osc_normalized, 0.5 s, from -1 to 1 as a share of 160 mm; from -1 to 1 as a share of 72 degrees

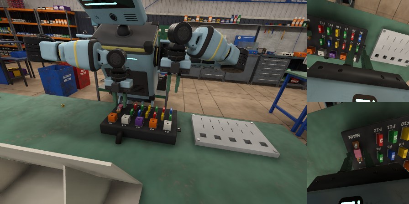R 370 62 72, 0 0 -100, 0 100 0, 32. L 360 291 171, 0 0 -100, 0 100 0, 21. Base. Camera 905 290 371, -89 -12 -44, -16 98 6

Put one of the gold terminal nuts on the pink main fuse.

[-0.008, -0.209, 0.229, 0.000, 0.000, 0.000, 0.42, 0.000, 0.000, 0.000, 0.000, 0.000, 0.000, 0.63, 0.000, 0.000, 0.000]
